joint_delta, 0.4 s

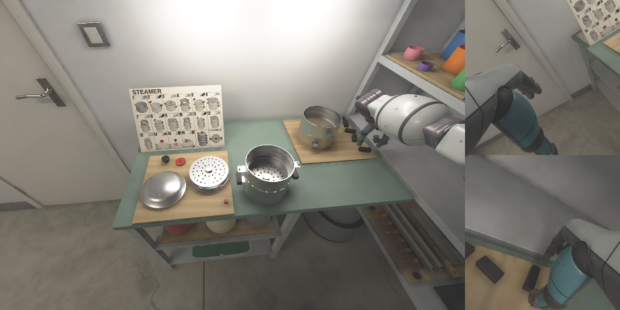R joints 85 56 -76 55 47 -86 110, 739 -756 64, 0 0 -100, -27 -96 0, 41, tips 22 15 153, 21 100 155, 9 54 93. L joints -41 70 65 111 80 -59 3, 498 665 263, 0 0 -100, -100 0 0, 119, tips 21 14 152, 30 -130 154, 6 -130 154. Torso joints 497. Base. Head -8 47. Camera 184 -11 683, 68 -9 -73, -14 -99 0

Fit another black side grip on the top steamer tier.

R483471504450494527499501t500500500i500501500m500500500 L500499501501500499500500 B500500500
